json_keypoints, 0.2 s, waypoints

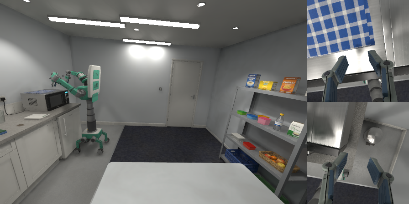R 507 -198 582, 24 1 -97, 1 -100 0, 40. L 573 50 542, 24 1 -97, 1 -100 -1, 40. Base. Camera -1048 2168 880, -8 -97 -25, -100 6 6
{"right": {"points": [478.1, -198.3, 698.1, 506.5, -167.4, 581.7, 507.0, -227.8, 581.4]}, "left": {"points": [544.5, 49.1, 658.6, 573.2, 20.2, 541.8, 572.6, 80.5, 542.3]}, "base": [0.0, 0.0, 0.000]}

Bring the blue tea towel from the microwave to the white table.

{"right": {"points": [479.4, -197.9, 696.0, 508.4, -167.2, 579.7, 508.9, -227.6, 579.6]}, "left": {"points": [548.6, 48.6, 656.3, 577.0, 19.0, 539.6, 576.3, 79.3, 539.7]}, "base": [-0.1, -0.1, 0.000]}
